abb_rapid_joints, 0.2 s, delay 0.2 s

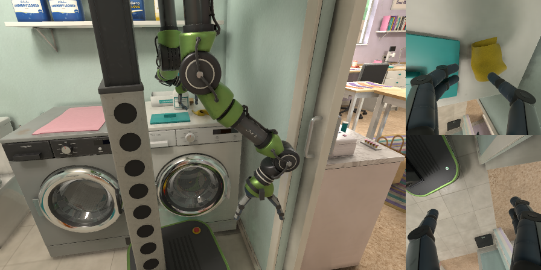R joints 21 -6 57 0 -86 0, 253 -287 731, 7 -3 -100, 94 -34 8, 126, tips 0 -75 146, 12 74 147, -12 74 147. L joints 88 -20 97 61 -88 75, 233 445 923, 36 -2 -93, 93 -13 36, 52, tips 0 35 145, 12 -34 147, -12 -34 147. Torso joints 838. Base. Camera -101 -761 1282, 29 87 -41, 95 -33 -2
T_ROB_R: MoveAbsJ [20.6,-6.0,56.7,-0.5,-86.2,-0.4], vmax, fine, tool0;
T_ROB_R: g_MoveTo 126.1;
T_ROB_R: Set_thumb [0.0,-74.9,145.6];
T_ROB_R: Set_index [11.5,73.7,146.7];
T_ROB_R: Set_middle [-11.5,73.7,146.7];
T_ROB_L: MoveAbsJ [88.2,-19.6,97.4,60.7,-87.9,75.3], vmax, fine, tool0;
T_ROB_L: g_MoveTo 51.9;
T_ROB_L: Set_thumb [0.0,35.1,145.4];
T_ROB_L: Set_index [11.5,-34.1,146.8];
T_ROB_L: Set_middle [-11.5,-33.7,147.0];
Set_torso [837.5];
Set_base [0.0,0.0,0.0];

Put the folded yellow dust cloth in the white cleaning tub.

T_ROB_R: Set_index [11.5,73.6,146.8];
T_ROB_R: Set_middle [-11.5,73.6,146.8];
T_ROB_L: MoveAbsJ [74.5,-21.2,102.0,51.2,-72.6,91.6], vmax, fine, tool0;
T_ROB_L: g_MoveTo 55.8;
T_ROB_L: Set_thumb [0.0,36.7,145.4];
T_ROB_L: Set_index [11.5,-36.4,146.8];
T_ROB_L: Set_middle [-11.5,-35.8,146.9];
Set_base [0.2,-0.1,0.0];
